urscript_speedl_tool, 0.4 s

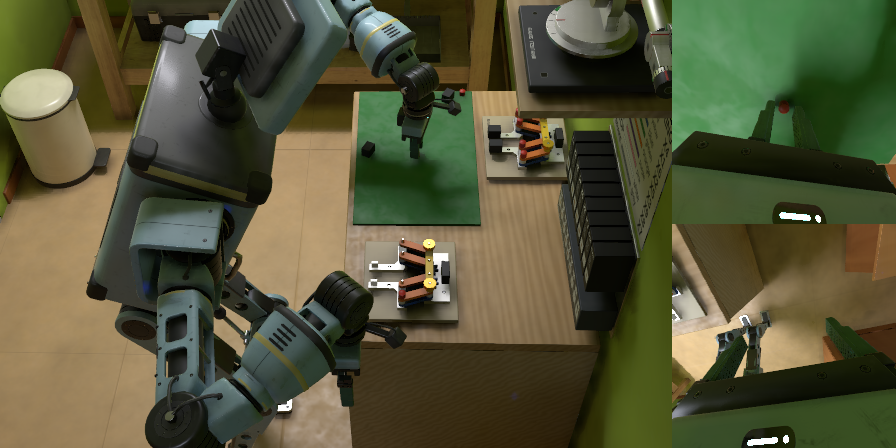R -45 1342 802, 0 100 0, -5 0 -100, 110. L 116 1530 1520, 0 100 0, -31 0 -95, 26. Base. Camera 1563, -4 76 64, 100 5 0

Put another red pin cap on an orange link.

speedl(in_tool([0.000, 0.000, 0.000, 0.00, 0.00, 0.00]), a=5) # right
rq_move(0) # right
speedl(in_tool([0.000, 0.001, 0.023, 0.00, 0.00, 0.00]), a=5) # left
rq_move(195) # left
set_base([0.000, 0.000, 0.000])
